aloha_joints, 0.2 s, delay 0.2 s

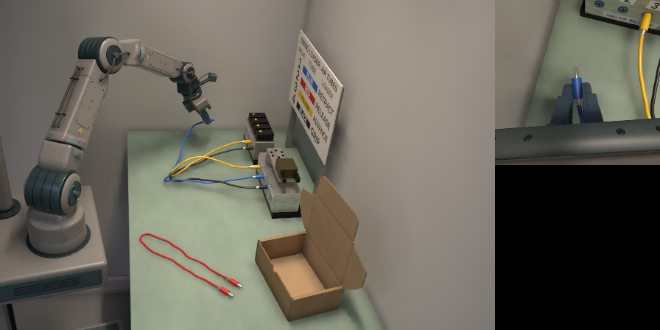R joints -59 44 -25 81 4 34 30, 596 428 961, 46 8 -88, 19 -98 0, 11. Torso joints 502. Base. Camera 66 -1159 1913, 34 76 -56, 93 -34 10
[-1.028, 0.764, -0.439, 1.409, 0.067, 0.600, 0.528, 0.10, 0.502, 0.000, 0.000, 0.000]

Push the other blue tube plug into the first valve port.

[-0.925, 1.058, -0.539, 0.955, 0.120, 0.853, 0.791, 0.00, 0.502, 0.000, 0.000, 0.000]
